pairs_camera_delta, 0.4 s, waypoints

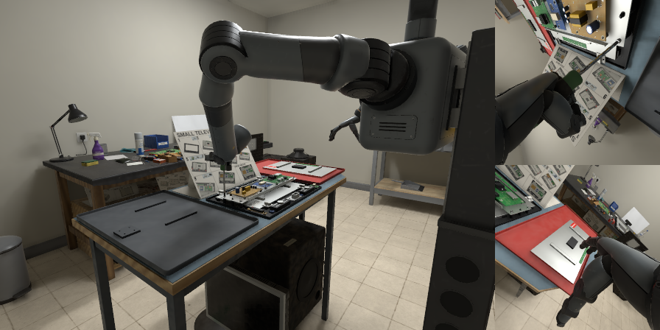R 506 -123 1380, 1 98 22, -83 -11 54, 96, tips 17 -26 116, 31 121 114, 6 122 115, -20 122 111. L -147 -21 1019, -87 15 47, -49 -16 -85, 0, tips 23 -35 94, 25 -43 67, 6 -39 65, -13 -36 59. Base. Camera 370, -1 -98 -22

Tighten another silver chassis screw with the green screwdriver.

R: position x=-1 y=+0 z=+0 rotation rx=+0.0 ry=+0.3 rz=-0.1 thumb thumb_x=+0 thumb_y=-3 thumb_z=-2 index index_x=+0 index_y=+0 index_z=+1 middle middle_x=+0 middle_y=+0 middle_z=+0 ring ring_x=+0 ring_y=+0 ring_z=+0 | L: position x=+8 y=+0 z=+10 rotation rx=+0.6 ry=+10.2 rz=+2.5 thumb thumb_x=+0 thumb_y=-1 thumb_z=+0 index index_x=+0 index_y=-2 index_z=-3 middle middle_x=+0 middle_y=-1 middle_z=-5 ring ring_x=+0 ring_y=+1 ring_z=-1 | base forward=+0 left=+0 turn_left=-0.1
